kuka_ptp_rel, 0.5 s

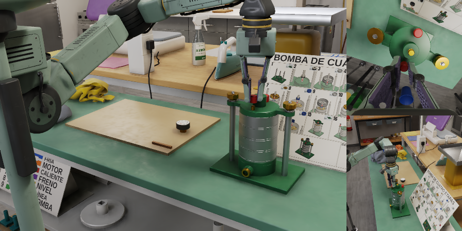R joints 0 115 80 88 65 100 67, 570 -385 227, 0 0 -100, 36 -93 0, 15. Torso joints 619. Base. Camera -210 -719 495, 75 55 -36, 58 -81 -4

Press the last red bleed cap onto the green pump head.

PTP_REL {A1 -0.28, A2 -1.10, A3 0.87, A4 1.42, A5 0.90, A6 -1.29, A7 -0.49}
GRIP(8.0)
